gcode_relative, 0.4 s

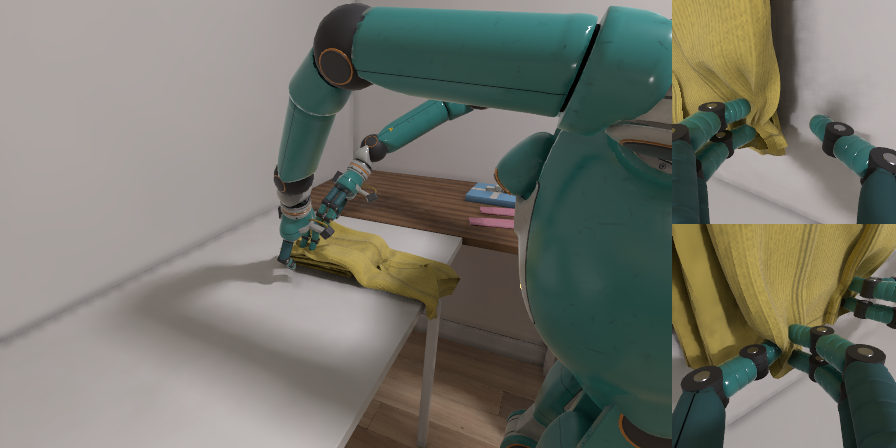R 598 -129 857, 28 64 -71, -24 77 59, 2, tips 0 -9 144, 12 10 146, -12 9 146. L 580 16 832, 24 -38 -89, 9 93 -37, 45, tips 0 30 146, 12 -34 146, -12 -31 147. Base. Camera 118 694 1229, 44 -82 -37, -88 -48 -1

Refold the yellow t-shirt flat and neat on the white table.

T1 G91 G1 X0.0 Y0.0 Z0.0 A0.0 B0.0 C0.0 S0.0
T2 G91 G1 X0.1 Y1.5 Z-0.8 A-0.5 B0.0 C-0.1 S60.5
T2 M100 (thumb) 0.0 1.3 0.5
T2 M100 (index) 0.0 -1.9 0.8
T2 M100 (middle) 0.0 3.5 0.6
